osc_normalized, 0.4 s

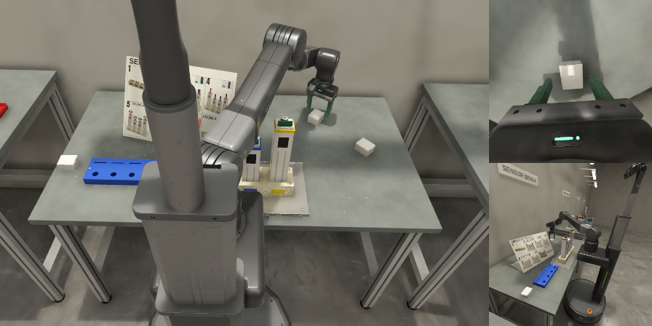R 699 -371 54, 0 0 -100, 58 82 0, 73. Base. Camera -457 -77 926, 70 0 -72, 2 -100 2

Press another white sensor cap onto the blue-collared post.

[-0.003, 0.012, -0.072, 0.000, 0.000, 0.000, -0.34, 0.000, 0.000, 0.000]
